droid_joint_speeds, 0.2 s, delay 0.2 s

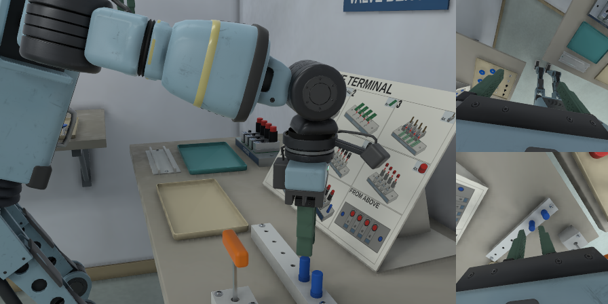R joints 94 99 -87 78 -84 75 -160, 301 -721 85, 0 0 -100, -66 -75 0, 27. L joints 10 127 45 121 -45 92 -129, 330 279 391, 0 0 -100, 0 -100 0, 110. Torso joints 443. Base. Camera -52 -1196 381, 42 86 -28, 90 -44 -1

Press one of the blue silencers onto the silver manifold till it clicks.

[-0.09, -0.07, -0.09, -0.08, 0.06, -0.17, -0.03, 0.75, 0.00, 0.00, 0.00, 0.00, 0.00, 0.00, 0.00, 0.00, 0.000, 0.000, 0.000, 0.00]
